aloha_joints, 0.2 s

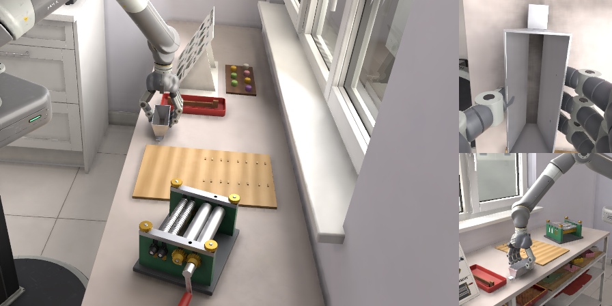R joints -78 58 2 80 -16 48 39, 177 632 50, 0 0 -100, 86 50 0, 43, tips 0 -37 176, 30 30 178, 0 30 178, -30 30 178. Torso joints 780. Base. Camera 961 -597 858, -32 78 -54, 89 44 10
[-1.362, 1.020, 0.041, 1.394, -0.279, 0.845, 0.679, 0.28, 0.000, -0.037, 0.176, 0.030, 0.030, 0.178, 0.000, 0.030, 0.178, -0.030, 0.030, 0.178, 0.780, 0.000, 0.000, 0.000]

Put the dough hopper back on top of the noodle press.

[-1.362, 1.019, 0.041, 1.394, -0.279, 0.845, 0.679, 0.19, 0.000, -0.022, 0.172, 0.030, 0.022, 0.176, 0.000, 0.023, 0.176, -0.030, 0.021, 0.175, 0.780, 0.000, 0.000, 0.000]
